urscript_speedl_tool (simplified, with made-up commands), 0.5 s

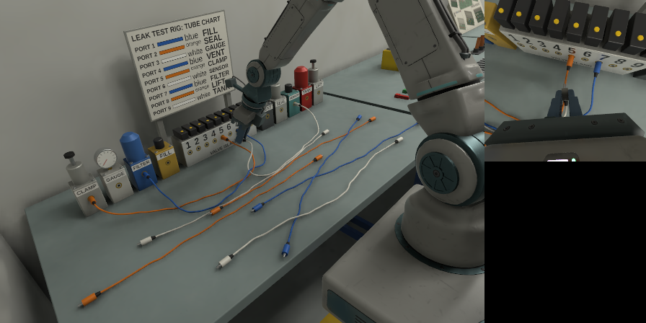R -56 431 840, -37 90 22, 53 1 85, 12. Base. Camera 1353, -6 52 85, 99 12 0

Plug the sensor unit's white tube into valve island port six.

speedl(in_tool([0.056, 0.062, 0.062, -0.26, 0.01, 0.53]), a=5)
rq_move(255)
set_base([0.000, 0.000, 0.000])
